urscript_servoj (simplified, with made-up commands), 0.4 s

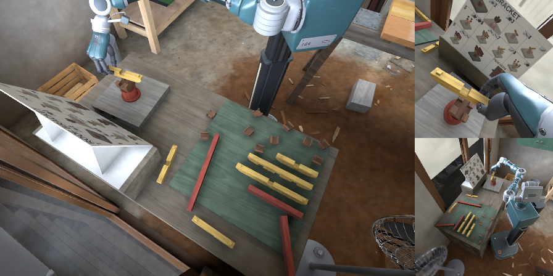R joints 86 136 -90 64 123 -63 -48, 7 -762 1055, 3 5 -100, 86 -52 0, 15, tips 15 32 124, 24 62 125, 6 62 125, -10 43 56, -22 41 51. Torso joints 742. Base. Camera 722 -497 1707, -46 8 -88, 17 99 0
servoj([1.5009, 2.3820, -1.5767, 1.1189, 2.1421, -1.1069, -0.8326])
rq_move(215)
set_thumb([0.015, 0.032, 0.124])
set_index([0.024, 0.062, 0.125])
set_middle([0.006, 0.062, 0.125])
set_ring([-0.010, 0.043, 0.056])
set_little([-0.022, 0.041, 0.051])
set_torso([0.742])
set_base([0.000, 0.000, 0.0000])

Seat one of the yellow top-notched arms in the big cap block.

servoj([1.5602, 2.3689, -1.6336, 1.0141, 2.1219, -1.0864, -0.8518])
rq_move(255)
set_thumb([0.016, 0.046, 0.120])
set_index([0.023, 0.054, 0.123])
set_middle([0.005, 0.055, 0.122])
set_little([-0.021, 0.041, 0.052])
set_base([0.000, 0.000, 0.0001])
